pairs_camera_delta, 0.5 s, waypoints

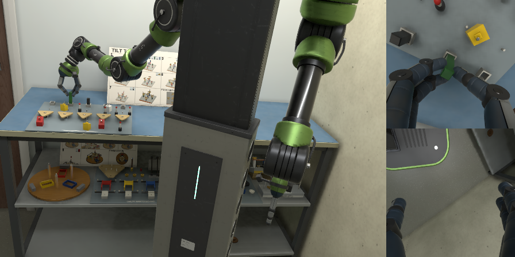R 301 295 1243, -4 81 59, 37 -53 76, 126, tips 0 -75 146, 12 74 147, -12 74 147. L -598 -172 1593, -12 90 42, -84 13 -53, 4, tips 0 10 144, 12 -14 146, -12 -9 145. Base. Camera 1509, 12 -90 -42

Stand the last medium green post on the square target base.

R: position x=+0 y=+0 z=+0 rotation rx=+0.0 ry=+0.0 rz=+0.1 index index_x=+0 index_y=+0 index_z=+0 middle middle_x=+0 middle_y=+0 middle_z=+0 | L: position x=+66 y=-51 z=-19 rotation rx=-1.5 ry=+3.0 rz=+1.3 grip=-4 thumb thumb_x=+0 thumb_y=-7 thumb_z=-3 index index_x=+0 index_y=+9 index_z=-4 middle middle_x=+0 middle_y=+3 middle_z=-2 | base forward=+0 left=+0 turn_left=+0.0
